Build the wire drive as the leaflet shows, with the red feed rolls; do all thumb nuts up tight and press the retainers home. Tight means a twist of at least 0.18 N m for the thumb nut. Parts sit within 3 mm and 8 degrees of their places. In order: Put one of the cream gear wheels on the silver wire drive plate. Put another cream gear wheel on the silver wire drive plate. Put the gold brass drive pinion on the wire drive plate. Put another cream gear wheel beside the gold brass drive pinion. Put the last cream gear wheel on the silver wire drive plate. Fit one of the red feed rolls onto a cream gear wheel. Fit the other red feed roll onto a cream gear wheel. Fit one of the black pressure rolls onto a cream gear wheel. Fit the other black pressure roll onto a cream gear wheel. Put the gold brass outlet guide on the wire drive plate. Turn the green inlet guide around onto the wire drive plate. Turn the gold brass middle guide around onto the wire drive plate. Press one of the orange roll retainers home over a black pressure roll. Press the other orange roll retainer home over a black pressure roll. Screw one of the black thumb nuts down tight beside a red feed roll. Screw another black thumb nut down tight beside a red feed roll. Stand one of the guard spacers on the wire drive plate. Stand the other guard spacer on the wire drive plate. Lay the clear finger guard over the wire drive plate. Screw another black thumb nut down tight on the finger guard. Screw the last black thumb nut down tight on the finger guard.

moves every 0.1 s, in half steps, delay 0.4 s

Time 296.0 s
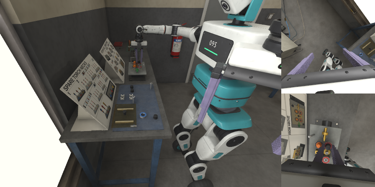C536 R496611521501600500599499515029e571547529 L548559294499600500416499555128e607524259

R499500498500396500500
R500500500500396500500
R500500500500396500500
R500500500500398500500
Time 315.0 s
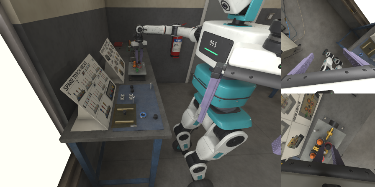C536 R496611521501600500592499539029e571547529 L548559294499600500416499555128e607524259

hold
hold
hold
hold
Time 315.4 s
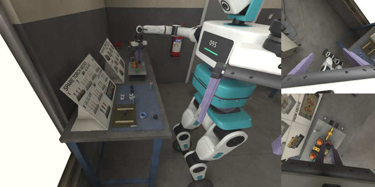C536 R496611521501600500592499539022e570547529 L548559294499600500416499555128e607524259

hold
hold
R502502499
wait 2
R500502500500516500500
R501502502500534500500
R501502502500556500500
R501502502502570499500
R501502502502562499500
R501502502500548500500
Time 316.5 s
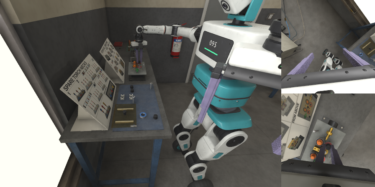C536 R496611521501600500595499532022e570547529 L548559294499600500416499555128e607524259

R501502502500542500500
R501502502500540500500
R500502500499538498500
R500502500499540498500
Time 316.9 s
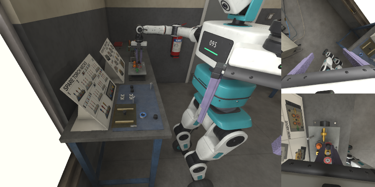C536 R495611521501600500599499489022e571548529 L548559294499600500416499555128e607524259

R500502500500540500500
R500502500500542500500
R500502500500554500500
R502502499500562500500
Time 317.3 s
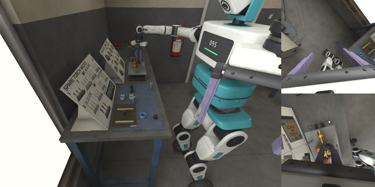C536 R496611521501600499592499462022e571548529 L548559294499600500416499555128e607524259

R502500499500554500500
R502500499500540500500
R500500500500522500500
hold
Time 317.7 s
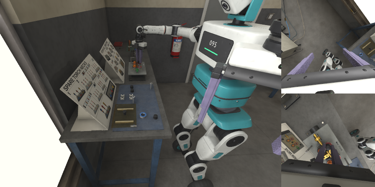C536 R496611521501600499573499432023e571548529 L548559294499600500416499555128e607524259

hold
R500500500499500498515
R500500500500500500507
R500500500500502500500
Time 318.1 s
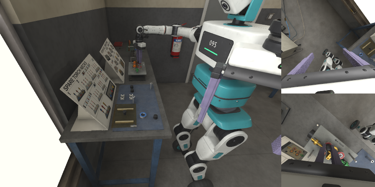C536 R496611521500600499555499416022e571548529 L548559294499600500416499555128e607524259

hold
hold
hold
hold
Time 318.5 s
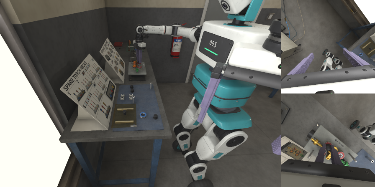C536 R496611521500600499555499416032e571548529 L548559294499600500416499555128e607524259

hold
R500494500
R500486497
R501474494500498500500
R498466488500494500500
R497474471500486500500
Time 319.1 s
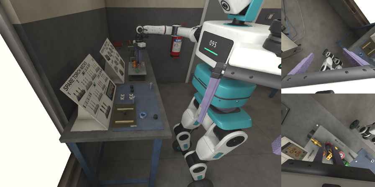C536 R496611521500600499554499416029e571548529 L548559294499600500416499555128e607524259

R495490453500478500500
R492500437500472500500
R490504428500468500500e474510490
R492504424500464500500
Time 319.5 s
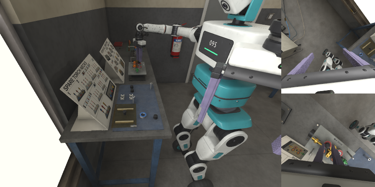C536 R496606520500600499556499417029e570547529 L548559294499600500416499555128e607524259

R492502424500464500500
R492502427499466498500
R492502434499466498500
R493504447500464500500
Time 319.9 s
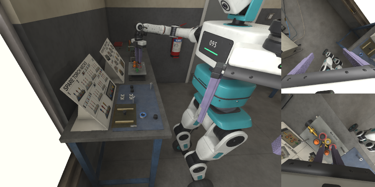C536 R494605507500600499571499430029e566549527 L548559294499600500416499555128e607524259

R491504461500464500500
R492504468500466500500
R492508471500466500500
R490508472498466501500
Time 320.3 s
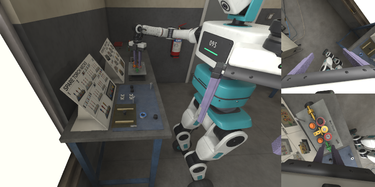C536 R493606491501600499587499451029e559553524 L548559294499600500416499555128e607524259

R488508473497466500504
R488508473500464500500
R490508472500464500500
R492506471500466500500
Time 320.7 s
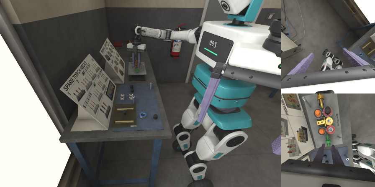C536 R491607484501600500597499476029e554555521 L548559294499600500416499555128e607524259

R491506474500466500500
R491508474500466500497
R491508474500466500500
R490508472500464500500
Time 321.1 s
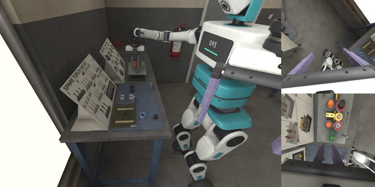C536 R489609478501600500600499503030e550557518 L548559294499600500416499555128e607524259

R490508472498464501500
R493508472498466501500
R496508473500466500500
R493508472500466500500
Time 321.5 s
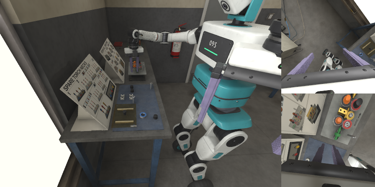C536 R487610472502600500596498529030e546559514 L548559294499600500416499555128e607524259

R490508472500466500505
R493508472500466500500
R493506472500466500500
R493506475498470501500
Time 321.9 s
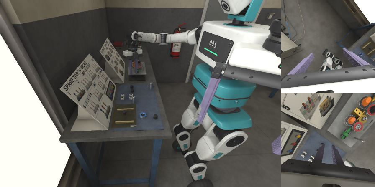C536 R485612465502600500585499553030e543560511 L548559294499600500416499555128e607524259

R494508479498474501500
R493524485501478502500
R494542489501482502500
R498556491500490500500
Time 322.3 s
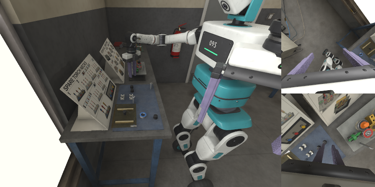C536 R484613459502600501568498573033e539561507 L548559294499600500416499555128e607524259

R502558496
R501550502500500500503
R501538502
R500530500
